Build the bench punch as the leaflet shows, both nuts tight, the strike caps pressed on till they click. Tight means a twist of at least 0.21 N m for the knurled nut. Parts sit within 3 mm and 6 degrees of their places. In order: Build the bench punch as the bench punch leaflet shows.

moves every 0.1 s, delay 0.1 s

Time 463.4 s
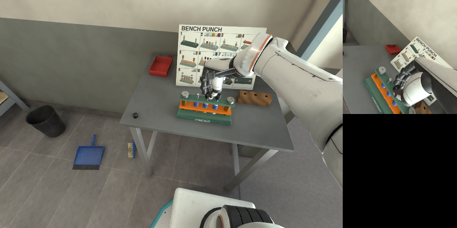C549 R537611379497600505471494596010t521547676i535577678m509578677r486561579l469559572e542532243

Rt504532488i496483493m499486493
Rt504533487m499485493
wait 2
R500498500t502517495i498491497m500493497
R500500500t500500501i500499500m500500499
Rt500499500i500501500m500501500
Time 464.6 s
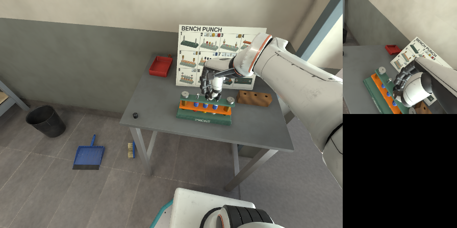C549 R537611379497600505471494596017t521543676i535581679m509581677r485562579l469559572e542532243

Rt501498501i499508500m500508501r500497509l501497508
Rt501502501r500500506l500499505
R501498499t500500501i500504500m500503500r500501505l500500505
R501489499t500499500r500500503l501500502
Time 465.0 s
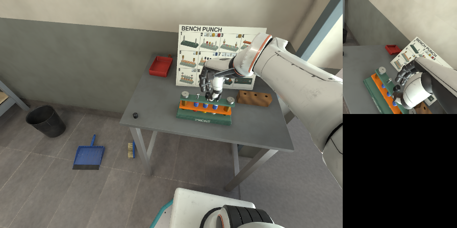C549 R537611379497600505471494596032t521539677i534592678m509593678r486559588l469556580e542532243

R499478499i500503500r500500503l501500502
R489471499r500499502l501500502
R476472499r500499502l500500502
R463483499
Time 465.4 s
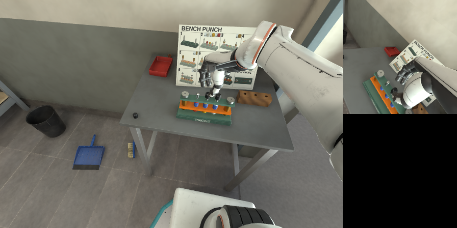C549 R535603379497600505472494596036t521538677i534595678m509596678r486559591l470556583e542533241

R455494498r500499501l500499501
R452500498r500499501l501499501
R452501498r500499501
R452502498
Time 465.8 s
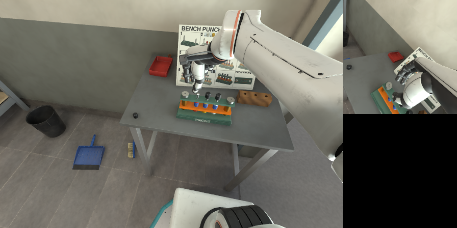C549 R517599378498600505472495596036t521538677i534595678m509596678r486558593l469555584e547533241

R452504498
R454510498500500501500
R456516497499500500500
R457520497498500500500
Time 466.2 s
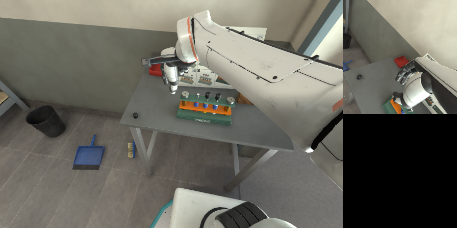C549 R496601377498600505472495596036t521538677i534595678m509596678r486557594l470555585e550532247

R458521498
R458522498499499501500
R458522497498499501500
R458522497498500500500
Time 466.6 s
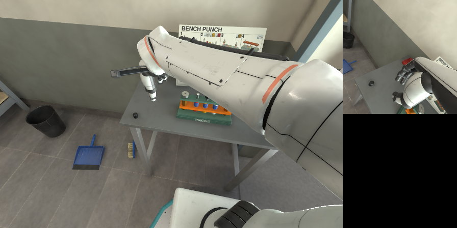C549 R477610376500600503472497596036t521538677i534595678m509596678r486557594l470555585e547531258

R459523498498500500500
R468530498
R479536499
R491536499500500501500
